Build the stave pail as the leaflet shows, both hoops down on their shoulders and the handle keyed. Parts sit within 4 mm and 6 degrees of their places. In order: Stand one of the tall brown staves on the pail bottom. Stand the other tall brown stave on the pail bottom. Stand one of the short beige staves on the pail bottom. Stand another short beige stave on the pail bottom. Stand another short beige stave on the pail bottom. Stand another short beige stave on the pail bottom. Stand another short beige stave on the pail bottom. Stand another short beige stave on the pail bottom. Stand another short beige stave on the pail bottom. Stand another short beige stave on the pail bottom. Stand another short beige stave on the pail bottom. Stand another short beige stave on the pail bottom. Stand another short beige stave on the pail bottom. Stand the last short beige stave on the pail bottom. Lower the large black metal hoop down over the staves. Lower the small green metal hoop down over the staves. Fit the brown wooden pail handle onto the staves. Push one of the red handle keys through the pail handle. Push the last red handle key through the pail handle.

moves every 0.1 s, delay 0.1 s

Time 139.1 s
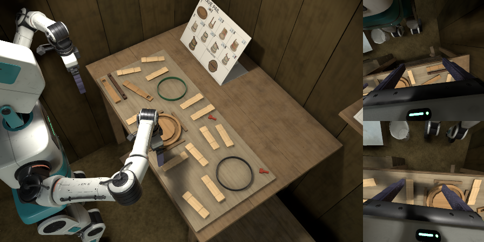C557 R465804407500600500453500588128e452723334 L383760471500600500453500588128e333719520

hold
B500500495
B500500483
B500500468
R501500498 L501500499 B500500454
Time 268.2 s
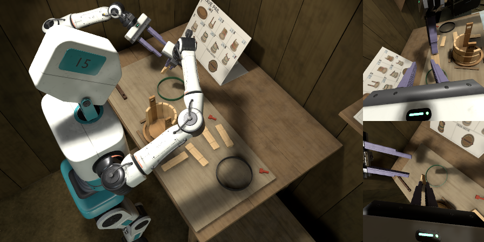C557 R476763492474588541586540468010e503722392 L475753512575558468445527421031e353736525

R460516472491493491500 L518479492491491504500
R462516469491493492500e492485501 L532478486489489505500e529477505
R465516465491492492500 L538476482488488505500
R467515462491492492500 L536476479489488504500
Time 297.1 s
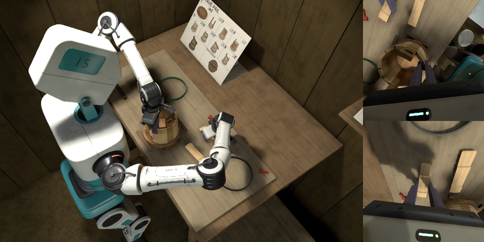C557 R527821437484594530413500451032e518732349 L467795429500600500468500405010e429698487

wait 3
R500495500 L500503500500500500514
R500489500
R500484500
R500482500500499500500
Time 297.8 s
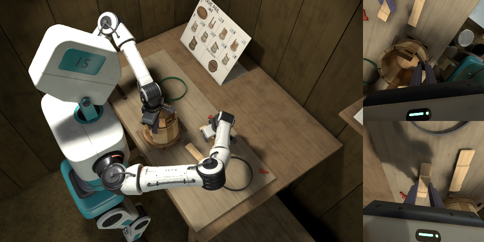C557 R527818437484594530413500451032e518730348 L467795429500600500468500405010e429698487

R499482499500495498500
R497484497500491495500
R494488494501487492500
R492491492501485491500 L500502500
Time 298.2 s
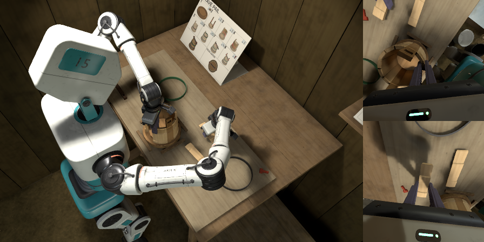C557 R525811436486595529418505443032e517726346 L467796429500600500468500405021e429698487

R491492492500484491500 L500494500
R490492492500484491500 L500487500
R490492492500484491500 L500482500
R490493491499484491500 L500478500499500501500
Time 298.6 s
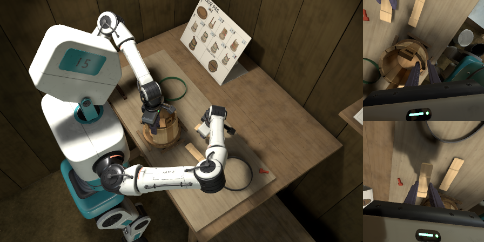C557 R521807432493596527436517425032e516722342 L467792429500600500468500405024e428697487

R490493491499484491500 L501477505495502502500
R490493491499484492500 L503479510491504503505
R490492492498484492500 L506483519488505505500
R490492492498484492500 L510486525485506505500
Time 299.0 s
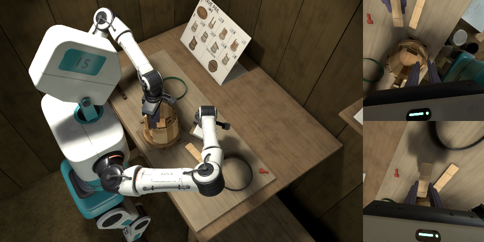C557 R517804428500597525460523411032e514719339 L468782432496600491464490407024e423701497

R490493492498483492500e495489497 L512487527484507505500
R489493492497483492500e495489498 L514487526484507505500
R489492491497484491500 L519486522484507504500
R490492492497484492500 L523487517484506503500
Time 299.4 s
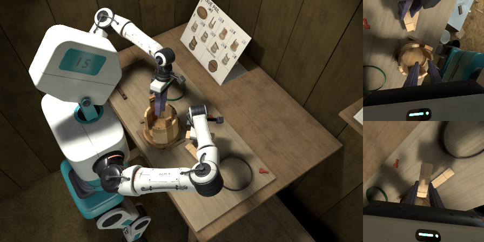C557 R512800425507597522487523404032e512715337 L474776444486594468457465417029e421713508

R491492492496484492500 L528489507484506503500
R490493491496484492500 L531491497483506503500
R490492491496484492500 L531493485483506502500
R490492492496484493500 L529496477484505502500
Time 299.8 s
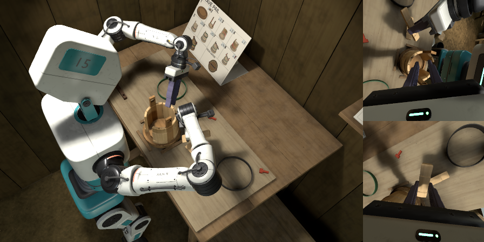C557 R507797421515597519514517402032e510712337 L486771445478581446452443433029e432724503

R490492492495484493500 L526498472484505501500
R490492491495484493500 L523499470483504501500
R490492491495484493500 L518500473485503501500
R490492492494484493500e495488501 L514501479489502500500
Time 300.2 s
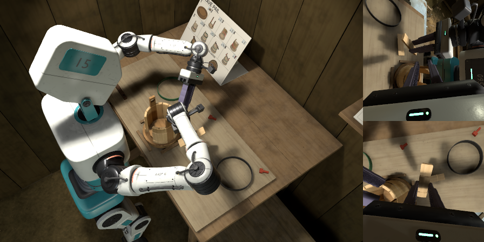C557 R503793417521596517539507408032e509708336 L497771433470564430450427454029e444734491

R489492492494484493500e494487504 L508500487494501500500
R489492492494484493500e494489503 L504500494497501500500
R490492492493484493500 L502500498
R490492491493484494500
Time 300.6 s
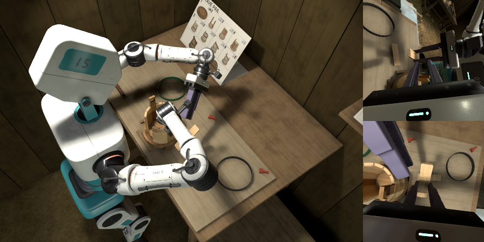C557 R498789414528595514561493421032e506703338 L500771428468558425449423462029e447737486

R490492492493484494500 L500500500500499500500
R490493492493485494500
R491494493493487495500
R494495494495490496500
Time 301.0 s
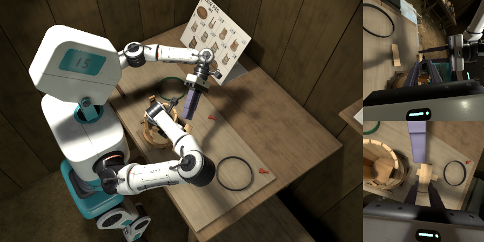C557 R494786410534593511576479439032e504700340 L500771428469558425449423462029e447737487

R496497497497494497500
R498498498
R499499499499499500500
hold
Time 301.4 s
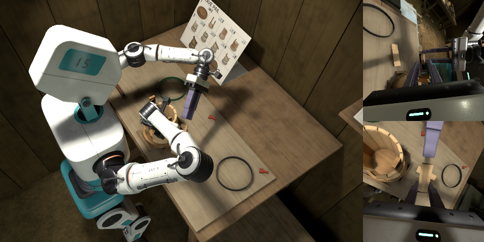C557 R492785409537592510580474446032e503698340 L500771428469558425449423462029e447737487

hold
hold
hold
L498503495
L497507490
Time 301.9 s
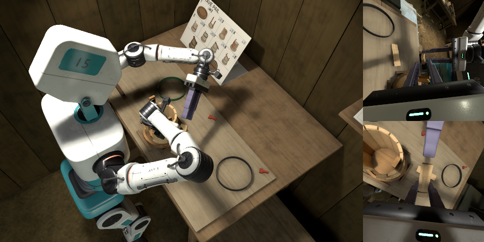C557 R492785409536593510580474447032e503698340 L500771428469558425449423462029e446737488

L496510488499500500500
L495511486499500501500
L495512485e499503502
L495511485e501501501
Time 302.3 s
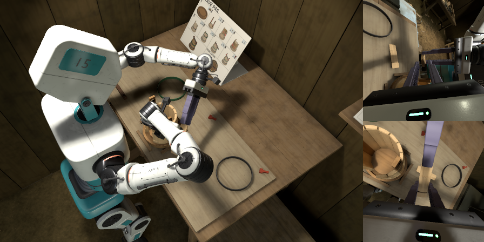C557 R492785409536593510580474447032e503699340 L498775422468557424450422462029e446739489

L496508489499500500500
L497506493
L499504496
hold
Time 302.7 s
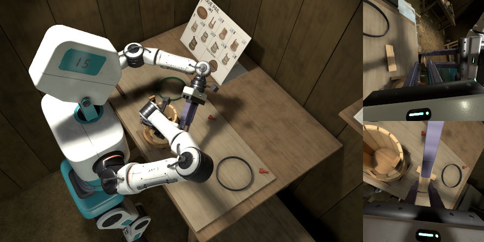C557 R492785409536593510580474447032e503698340 L496779417468556424450422463029e446740490

hold
L499500500500500500470
hold
hold
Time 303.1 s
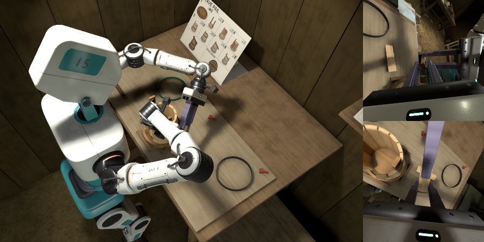C557 R492785409536593510580474447032e503698340 L496779417468556424450422463029e445740490

hold
hold
R500500501501500499500
R500500500501500499516
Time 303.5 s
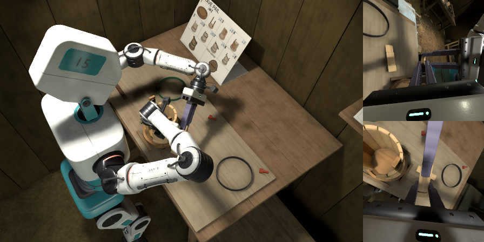C557 R492785409537593510580474447032e503698341 L496779417468557424450422463010e445740490

hold
hold
hold
hold
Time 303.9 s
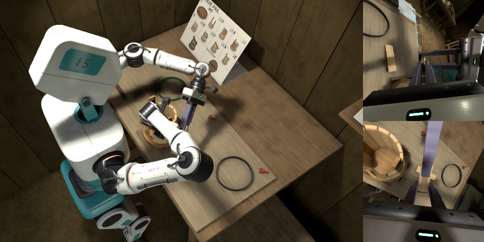C557 R492785409537592510580474446048e503698341 L496779417468556424450422463010e445740490

R500500501500500500500
R500499500
R498493499
R495486498500499500500
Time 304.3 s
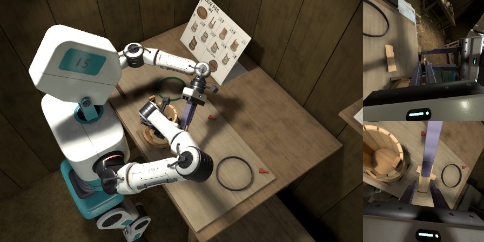C557 R492784409537592510580474446048e503698340 L496779417468556424450422463010e445740490

R495484494499495502500 L500499500
R497486489498491504500 L500499500501500500500
R504494482498487505500e501516462 L497496501504501498500
R511504477497484506503 L492490501509501496500
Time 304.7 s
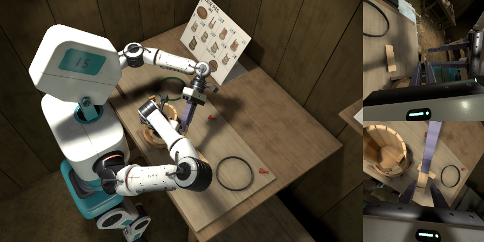C557 R491778404531594513588477458048e502701329 L495778417468559425449423462010e445739490

R515509477497483506500 L485482502513500495500
R516512478498483505500 L478476503515500494500
R516514481498483505500 L473475505515501493500
R517516484498483505494 L470477504515501493500
